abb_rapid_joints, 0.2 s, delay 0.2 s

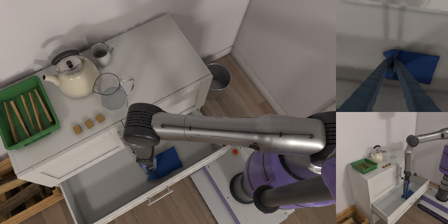R joints -53 93 89 -4 -2 57, 389 475 354, 0 0 -100, 0 -100 0, 7. Torso joints 255. Camera 94 528 2021, 32 -19 -93, -50 -87 1
MoveAbsJ [-52.8,93.1,89.2,-4.4,-2.5,57.2], vmax, fine, tool0;
g_MoveTo 7.2;
Set_torso [255.0];

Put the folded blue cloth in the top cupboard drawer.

MoveAbsJ [-53.1,93.1,89.1,4.7,-2.2,48.3], vmax, fine, tool0;
g_MoveTo 47.3;
